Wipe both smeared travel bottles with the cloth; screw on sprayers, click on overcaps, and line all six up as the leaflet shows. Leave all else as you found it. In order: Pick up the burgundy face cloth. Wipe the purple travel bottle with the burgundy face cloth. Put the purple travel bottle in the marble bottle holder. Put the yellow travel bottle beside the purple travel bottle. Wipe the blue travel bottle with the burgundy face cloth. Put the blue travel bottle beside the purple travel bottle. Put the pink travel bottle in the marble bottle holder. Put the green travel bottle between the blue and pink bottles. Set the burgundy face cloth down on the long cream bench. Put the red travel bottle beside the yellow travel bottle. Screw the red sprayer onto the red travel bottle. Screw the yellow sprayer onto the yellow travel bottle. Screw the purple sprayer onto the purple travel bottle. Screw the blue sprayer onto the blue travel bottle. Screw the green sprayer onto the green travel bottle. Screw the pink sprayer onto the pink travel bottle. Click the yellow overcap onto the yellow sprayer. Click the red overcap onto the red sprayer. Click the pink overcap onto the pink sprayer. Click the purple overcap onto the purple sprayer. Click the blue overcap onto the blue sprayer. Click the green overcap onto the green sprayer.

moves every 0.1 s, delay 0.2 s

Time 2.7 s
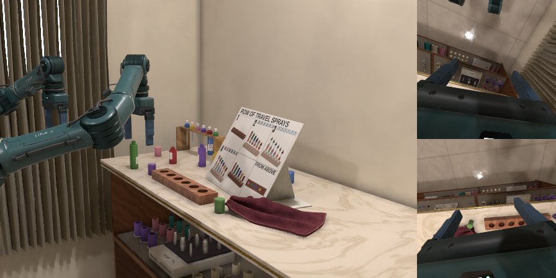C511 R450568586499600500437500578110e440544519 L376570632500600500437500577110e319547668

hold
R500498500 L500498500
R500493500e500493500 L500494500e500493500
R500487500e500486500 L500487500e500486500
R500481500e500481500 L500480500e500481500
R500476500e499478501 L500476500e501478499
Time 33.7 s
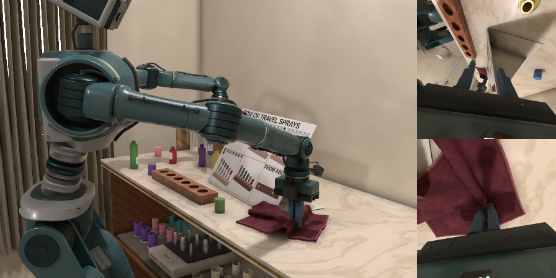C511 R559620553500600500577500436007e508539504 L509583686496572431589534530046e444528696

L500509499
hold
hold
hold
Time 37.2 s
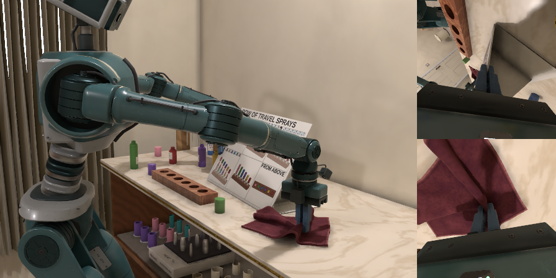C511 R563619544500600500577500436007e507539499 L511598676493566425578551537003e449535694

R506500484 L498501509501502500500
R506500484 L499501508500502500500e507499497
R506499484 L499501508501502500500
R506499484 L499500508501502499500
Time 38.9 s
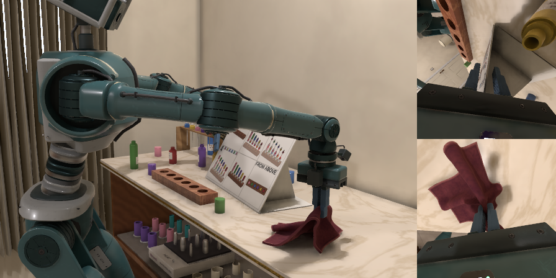C511 R570600528501600501576500435007e507529489 L510598683489566426580550533031e453536692

R480447485523510504500 L491489519502500500500
R469457480524510505500 L486486523508501498500
R460467475525510506500e460500441 L482486523514503496500
R451482474525509507500 L481486521516504496500
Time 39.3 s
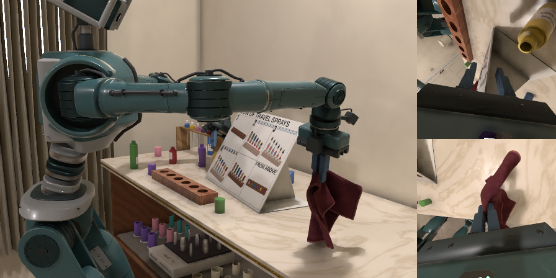C511 R566576523499596526568520430007e500522472 L508596687489567426580550534040e452535692

R447494476524508508500 L481486520516504496500
R444503484524508509500 L485488526513503496500e478487507
R441506493524508510500 L488491536513504496500
R441509508525507510500 L488499550523508493500
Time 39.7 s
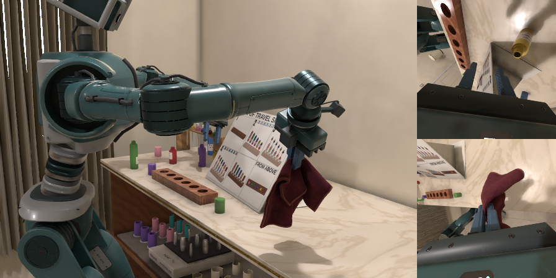C511 R547567513497582558556549433007e481525448 L501590696490581443584538539040e439529697

R445511521524506511500 L487508559534512489500
R448511533524505511500 L489515554535514489500
R453510541524504511500 L493518539530512492500
R460511545524504512500 L498513520518507496500
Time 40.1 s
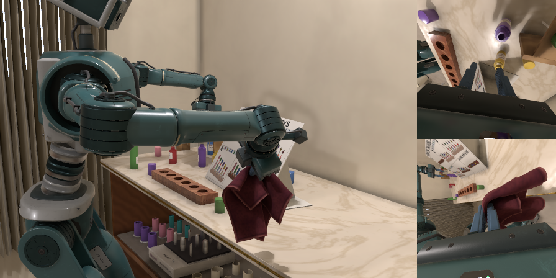C511 R523569515495557582541576450007e459529436 L495589715495596472591516537040e431526699

R463511548524503513500
R464510550524502513500
R466510549524501512500
R467510548524500512500
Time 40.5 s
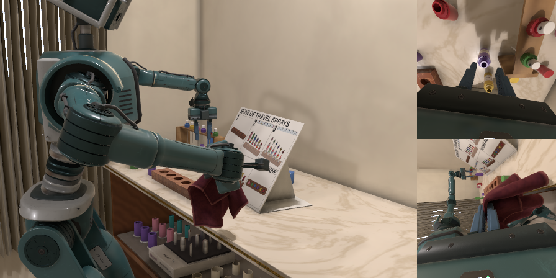C511 R505573533494525597524595478007e455534434 L493594726500600500596500528040e424526699

R468509547523500512500e519544520
R471507542520500511500
R477506532516499508500
R487503518510499504490
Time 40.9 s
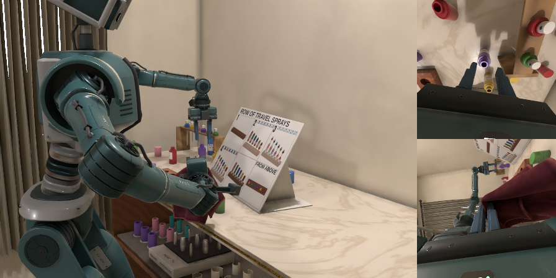C511 R491577554493489599506599511006e462549440 L493594726500600500596500529040e424527699

R496501506
R500500501500500500500
R500500500
hold
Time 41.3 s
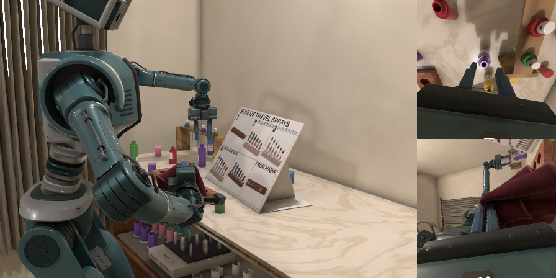C511 R485579563494474596499597526005e464560446 L493594726500600500596500529040e424527699

hold
hold
hold
hold
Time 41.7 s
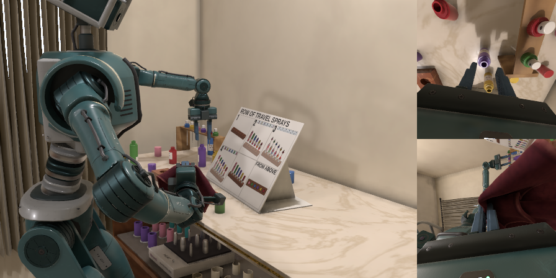C511 R485579563494474596499597526005e464560446 L493594726500600500596500529040e424527699

hold
hold
hold
hold
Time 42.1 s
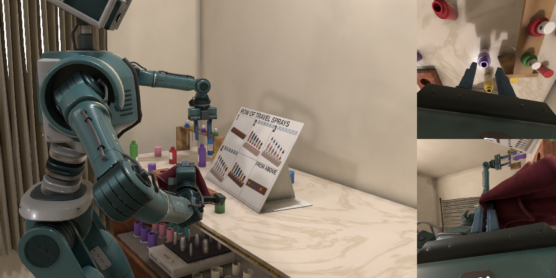C511 R485579563494474596499597526005e465560446 L493594726500600500596500529040e424527699

hold
hold
L498509499
L497517498
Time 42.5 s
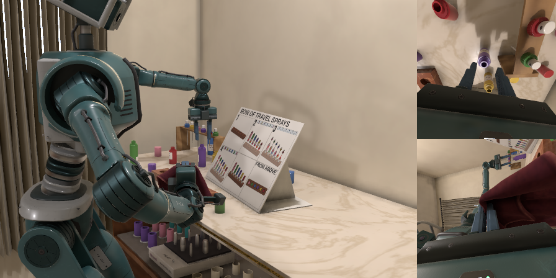C511 R485579563494474596499597526005e465560446 L493594726500600500596500529040e424527699

L497519498
L499514499
L500507499
hold
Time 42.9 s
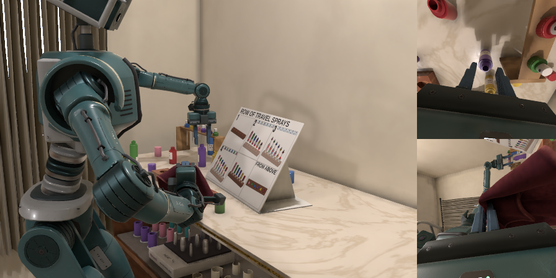C511 R485579563494474596499597526005e465560446 L492600725500600500596500529040e424527699

hold
L500500500500500500460
hold
hold
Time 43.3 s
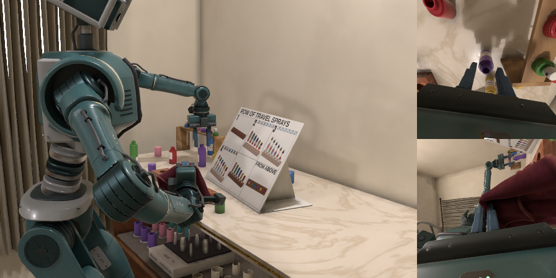C511 R485579563494474596499597526005e465560446 L492602725500600500596500529040e424527699

hold
hold
hold
hold
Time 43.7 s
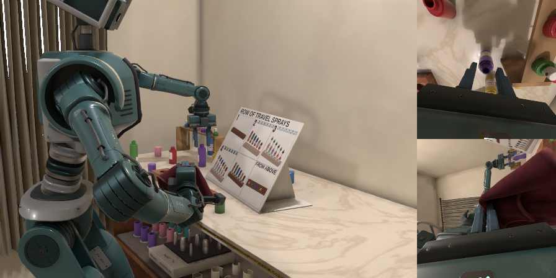C511 R485579563494474596499597526005e465560446 L492602725500600500596500529039e424527699

hold
hold
hold
hold
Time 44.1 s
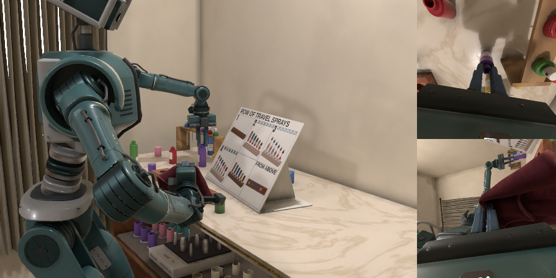C511 R485579563494474596499597526005e465560446 L492602725500600500596500529016e424527699

hold
hold
L499491485500503500500
L498482469500509500500
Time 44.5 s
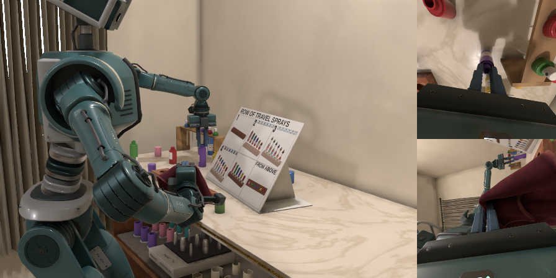C511 R485579563494474596499597526005e465560446 L492602725500600500596500528016e424527699

L497477453500522500500
L497477443500535500500
L496479437501541500500
L496479436500543501500
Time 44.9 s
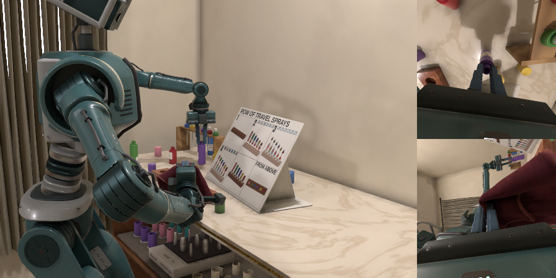C511 R485579563494474596499597526005e465560446 L492596714500600500599500514016e419527699

L496480437500543501500
L497480435500544500500
L496481435500543500500
L496480435500542501500
